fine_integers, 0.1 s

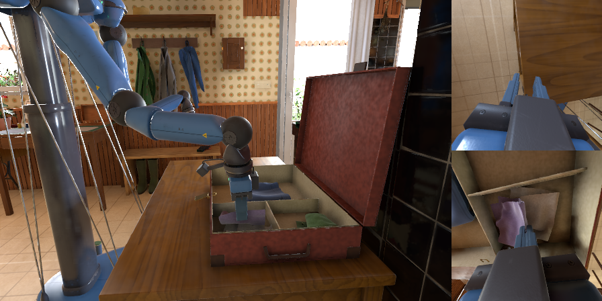R 573 -432 68, 7 13 -99, 0 -99 -13, 3. L 421 345 135, 30 -19 -94, -26 -96 11, 31. Base. Camera 505 -1019 388, 5 97 -24, 100 -6 -2
57340,-43172,6809,-30061,33,-987,251,42114,34516,13486,29274,-3594,4880,3128,0,0,0

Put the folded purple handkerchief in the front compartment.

57280,-44545,5739,-29964,1,-1122,0,42103,34543,13479,29274,-3593,4880,3128,-1,-8,-2
